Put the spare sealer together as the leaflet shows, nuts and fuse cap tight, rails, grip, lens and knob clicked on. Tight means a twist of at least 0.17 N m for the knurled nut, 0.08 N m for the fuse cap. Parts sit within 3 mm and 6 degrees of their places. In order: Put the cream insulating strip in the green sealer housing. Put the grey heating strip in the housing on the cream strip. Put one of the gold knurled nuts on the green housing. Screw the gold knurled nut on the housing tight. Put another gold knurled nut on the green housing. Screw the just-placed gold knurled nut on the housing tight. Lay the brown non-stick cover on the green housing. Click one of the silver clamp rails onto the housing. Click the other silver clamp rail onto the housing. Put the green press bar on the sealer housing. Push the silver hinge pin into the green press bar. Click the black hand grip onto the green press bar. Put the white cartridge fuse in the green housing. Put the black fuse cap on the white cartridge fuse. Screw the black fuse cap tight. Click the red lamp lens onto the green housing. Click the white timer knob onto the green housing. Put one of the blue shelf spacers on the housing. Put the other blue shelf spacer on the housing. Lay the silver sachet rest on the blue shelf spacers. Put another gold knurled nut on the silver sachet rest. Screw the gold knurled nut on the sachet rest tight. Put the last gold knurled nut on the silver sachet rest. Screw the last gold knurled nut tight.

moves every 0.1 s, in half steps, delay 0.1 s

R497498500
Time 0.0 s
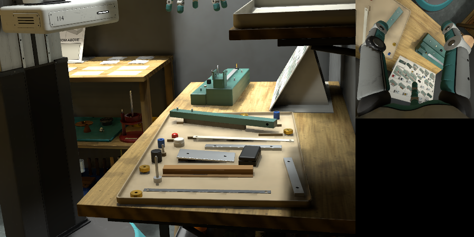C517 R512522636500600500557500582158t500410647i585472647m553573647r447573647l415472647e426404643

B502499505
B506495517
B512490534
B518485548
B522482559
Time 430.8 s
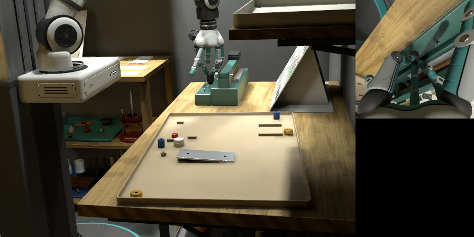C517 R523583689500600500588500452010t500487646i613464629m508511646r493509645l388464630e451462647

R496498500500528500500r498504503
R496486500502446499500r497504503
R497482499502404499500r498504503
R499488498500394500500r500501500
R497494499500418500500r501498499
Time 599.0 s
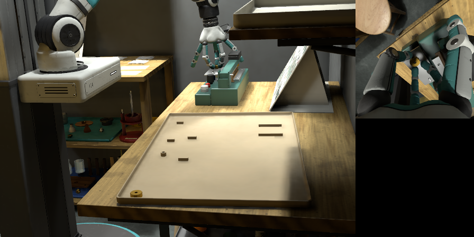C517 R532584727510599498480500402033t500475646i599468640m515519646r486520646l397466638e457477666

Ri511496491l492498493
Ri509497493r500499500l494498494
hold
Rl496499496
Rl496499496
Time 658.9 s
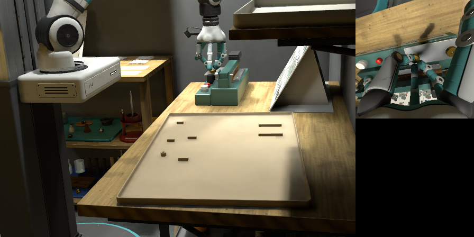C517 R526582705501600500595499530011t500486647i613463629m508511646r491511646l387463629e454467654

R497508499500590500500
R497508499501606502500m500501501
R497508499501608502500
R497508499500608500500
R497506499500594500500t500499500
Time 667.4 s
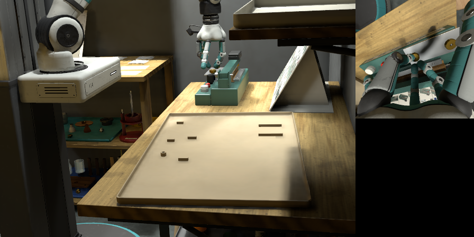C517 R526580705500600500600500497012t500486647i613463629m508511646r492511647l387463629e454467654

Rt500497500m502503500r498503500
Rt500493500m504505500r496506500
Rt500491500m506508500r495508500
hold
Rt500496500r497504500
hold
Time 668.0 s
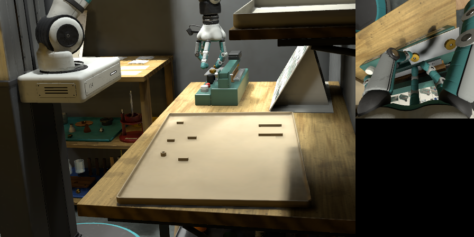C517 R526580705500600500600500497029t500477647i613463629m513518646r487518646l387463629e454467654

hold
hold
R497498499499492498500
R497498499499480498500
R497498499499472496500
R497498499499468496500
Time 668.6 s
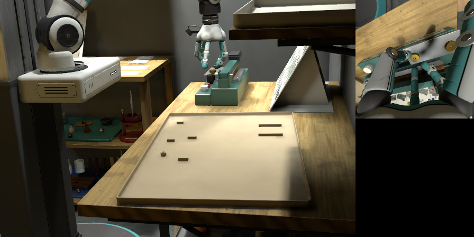C517 R526580705501600500600499504032t500476647i613463629m514520646r486520646l387463629e453466654

R497498499499466496500
R497498499499466496500
R497500499499468496500
R497502499499472496500
R497510499499480498500
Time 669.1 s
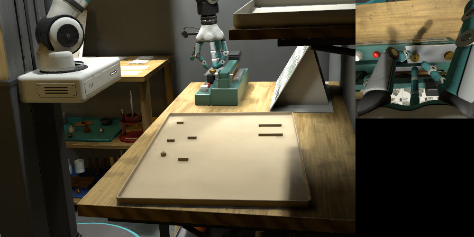C517 R526581705505600499593496537032t500476647i613463629m514520646r486520646l387463629e452466654

R497522499
R497522499500498500500
R497510499
hold
hold
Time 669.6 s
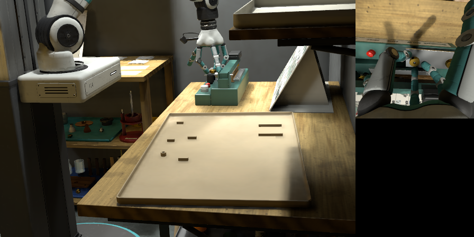C517 R526585705505600499590496544032t500476647i613463629m514520646r486520646l387463629e453467655

hold
hold
hold
hold
hold
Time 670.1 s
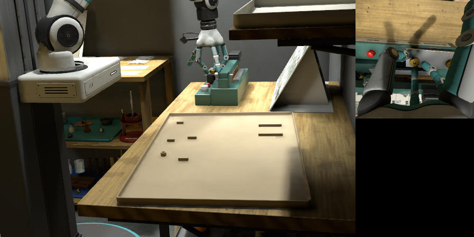C517 R526585705505600499590496543032t500476647i613463629m514520646r486520646l387463629e453467655

Rt500502500m500499500r501499500
Rt500505500m498496500r503496500
Rt500505500
Rt500505500m497496500r503496500
Rt500505500m497496500r503496500
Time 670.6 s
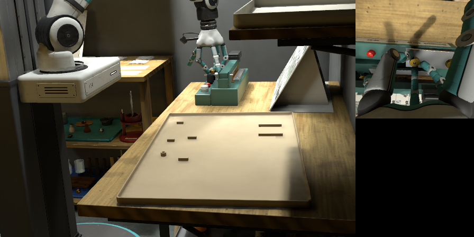C517 R526585705505600499590496543026t500480647i613463629m513517647r488517647l387463629e453467655

Rt500505500m497496500r503496500
Rt500502499m499499499r501499499
Rt500510495i499500501m495493496r505493496l502501502
Rt500518489i497501503m490487491r509487491l506502505
Rt500524484i495502505m487482487r513482487
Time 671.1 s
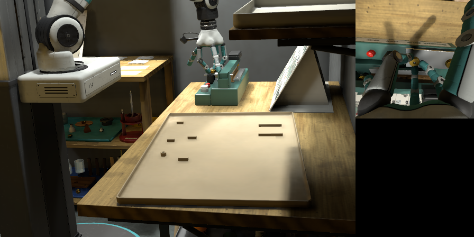C517 R526585705505600499590496543018t500484647i612463629m510514646r490514647l388463630e453467655

Rt500523485i494502505l506502505
Ri494502505l506502505
R499496496499508498500i494502505m490483488r512481487l506502505
R499496496499518498500i494502505l506502504
R499496496502522499500i494502504l506502504
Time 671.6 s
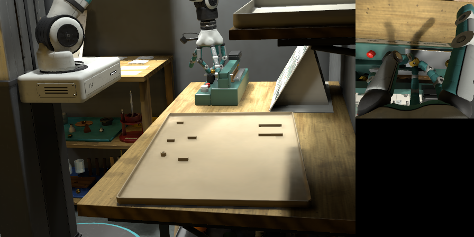C517 R526585705505600499591496541017t500485646i605466635m509514646r491515647l396466637e453467655

R499498498502524499500i494502504l506502504
R499498498502524499500i493502504m488484488r510479487l507502504
R499496498502522499500i493502504m487484488r509478487l507502504
R499496496502516499500t500521486i493502504m488486489r507479487
Ri493502504l504502502
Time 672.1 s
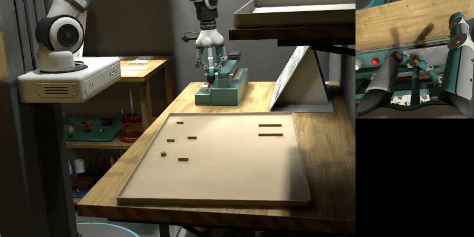C517 R526585705505600499598495519015t500486646i595469642m510512645r493516646l407469643e453467655

Rr506478487
Rm487486489l503501501
hold
R499498496500510500500r505476487
R499498496500518500500
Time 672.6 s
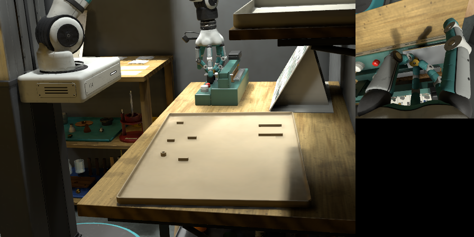C517 R526585705505600499599495515017t500485646i589471645m511512646r493516647l411471645e453467655

R499498496500514500500
Rt501523485m486486489r504475486
hold
hold
R499498496499512498500t501523485m486486489r503474486
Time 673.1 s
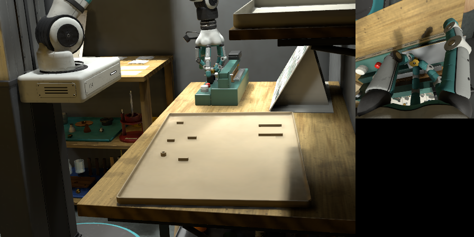C517 R526585705505600499599495509017t500485646i589471645m511512646r493516647l411471645e453467655

R499498496501520497500
R499498496502514499500
hold
hold
R498498494500512500500
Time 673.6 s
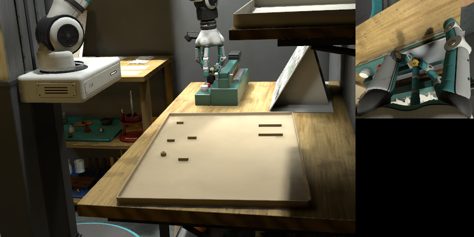C517 R526585706505600499600495500017t500484647i589471645m510512646r492516647l411471645e453467655

R498498494500520500500t501523485m487487489r503474485
R498498494500514500500
hold
hold
R498498494500512500500t501523485m488488490r503473485
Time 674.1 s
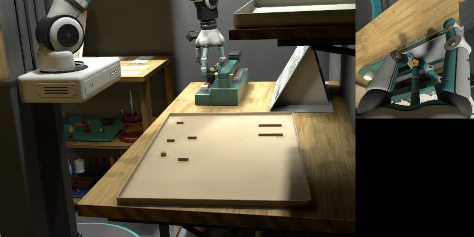C517 R526585706505600499599495491017t500484647i589471645m510512646r492516647l411471645e453467655

R498498494502520499500t501523485r502473485
R496498495502516499500t501523485
Rt501523485
Rt502523485r502472484
Rt502523485
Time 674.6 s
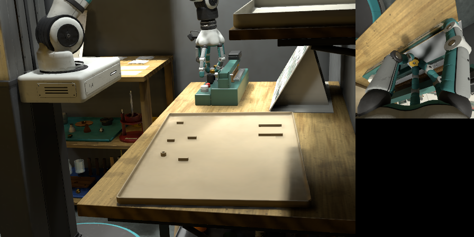C517 R526585706505600499598495482017t500484647i589471645m510512646r491516647l411471645e453467655

Rt502523485
R496498495500512500500t502523485
R496498495500520500500t502523485m488489491r502472484
R496498495500514500500t502523485
Rt502523485
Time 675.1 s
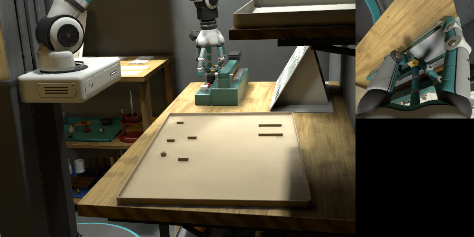C517 R526585706505600499596495474017t500484647i589471645m510513646r491516647l411471645e453467655

Rt502523485m489489491
Rt502523485r501471484
Rt501518490m491492494r504478488
Rt500506497m497497498r501493497
Rt500499500m500501500r500501500
hold
Rm500501500r498500500
Rt500500499
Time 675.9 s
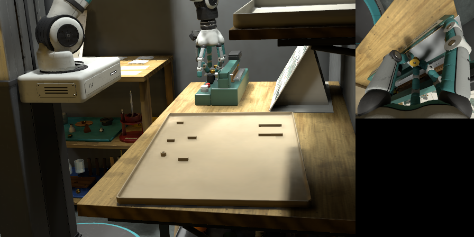C517 R526585705505600499596495473022t500482647i589471645m512515647r491518647l411471645e453467655

Rt500497499m501502499r497501499
Rt500493499i508498496m503505499r495504499l492497496
Rt500492500i513496492m503507499r494504499l487496492
Rt500495500i513496492m502505500r496502500l487496492
Ri513496491m501502500l487496491
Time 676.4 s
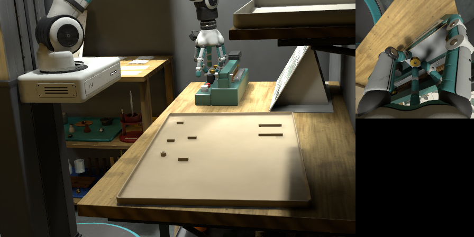C517 R526585705505600499596495473033t500475646i597468641m514519646r486521646l403468641e453467655

Ri512496491r500499500l490497493
Ri510497492
Rl494498495
Rl495498496
R499498498499496498500l496499497
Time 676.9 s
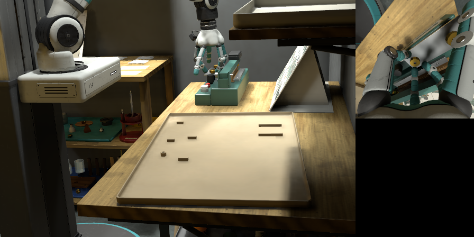C517 R526585705505600499596495473035t500475646i612464630m515520646r485520646l390464632e453467655

R499498498497478499500
R497498499498454501500
R497498499496432501500
R497498499496422501500
R497498499496430501500
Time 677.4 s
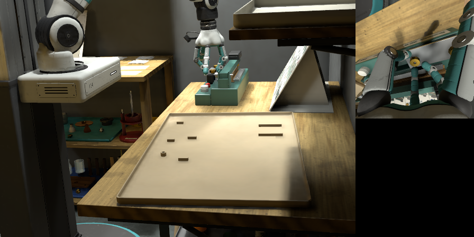C517 R526585705505600499598495520035t500475646i612464630m515520646r485520646l387464629e453467655

R497496499497448499500
R497496499497472499500
R497498499
hold
hold
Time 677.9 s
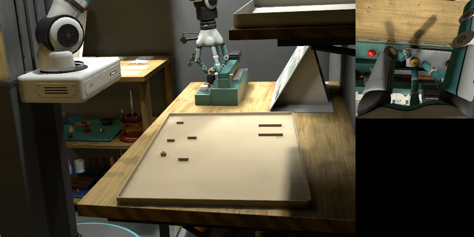C517 R526585705506600498590496543035t500475646i612464630m515520646r485520646l387464629e453467655

Rt500501500r501499500
Rt500504500m498497500r503496500
hold
Rt500504500r503496500
Rt500504500m498497500r503496500
Rt500504500m498497500r503496500
Rt500504501m498497501r501500500
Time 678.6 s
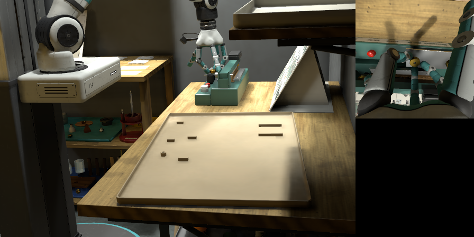C517 R526585705506600498590496543025t500480646i612464630m512517646r488516647l387464629e453467655

Rt500504500m497497500r500500499
Rt500499500m497496500
Rm498497500
Rt500509496i498500501m496494496r505493497l501500501
Rt500517491i495501504m492489492r509488493l505501504
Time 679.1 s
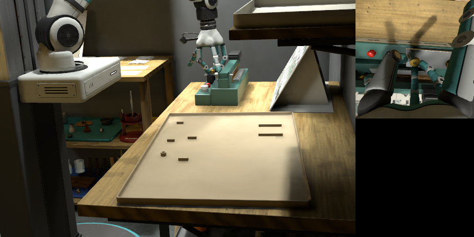C517 R526585705506600498590496543021t500482646i612464630m510514647r488516646l387464629e453467655

Rt500516492i494502505l507502506
Rt500516491i494502505m491488491r510487492
Ri494502505l506502505
Ri494502505l506502505
Ri494502504l506502505
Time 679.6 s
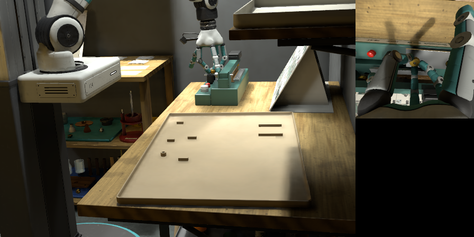C517 R526585705506600498590496543018t500484646i604466637m510514646r489515646l396466637e453467655

Ri494502504m491488492l506502504
R497496499502508499500i494502504l503501502
R497496499503518501500i493502504r510488491
R497498499503524501500i494502504l502501501
R497498499502524499500
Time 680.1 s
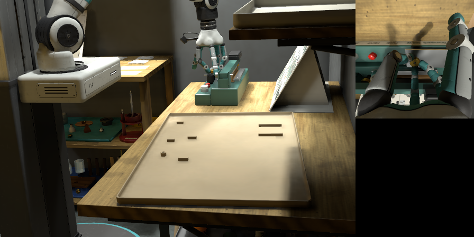C517 R526585705505600499594496532018t500484646i594469643m511513646r490515646l401468641e453467655

R497496499502524499500i497501502m489489492l503501502
R497496499502522499500t500518489i499500500m487488490r509485490l503501502
R497496499502514499500t500520488m485487489r509483489l503501502
Rt500522486m483486487r509481488l502500501
Ri498501501
